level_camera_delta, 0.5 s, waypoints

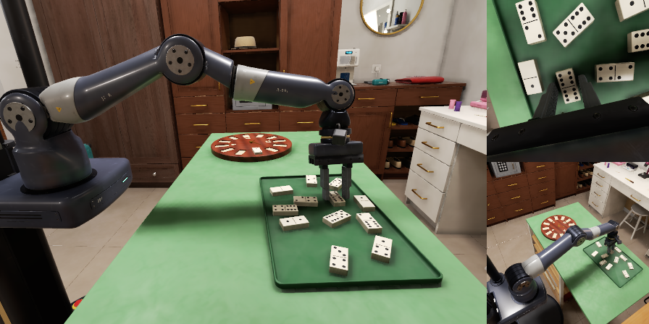R 205 293 542, 2 97 -24, -100 0 -7, 37. Base. Camera 316, -1 35 94, 100 4 0

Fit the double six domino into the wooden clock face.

R500499500500500500480 B500500500
